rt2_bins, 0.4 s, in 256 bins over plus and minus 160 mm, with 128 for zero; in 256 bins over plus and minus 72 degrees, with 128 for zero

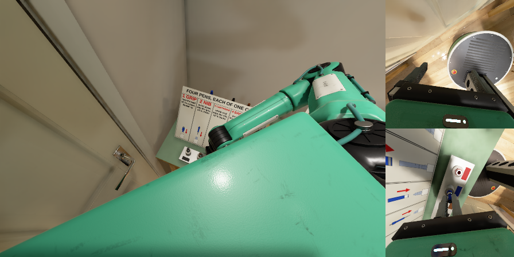R 296 -229 900, 0 0 -100, -95 31 0, 11. L 130 289 646, 0 0 -100, 0 -100 0, 110. Base. Head -26 60. Camera 112 -29 1618, 45 -22 -87, -43 -90 0

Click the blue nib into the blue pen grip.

0 127 128 128 128 128 128 236 128 128 128 128 128 128 0 128 128 128 128 128
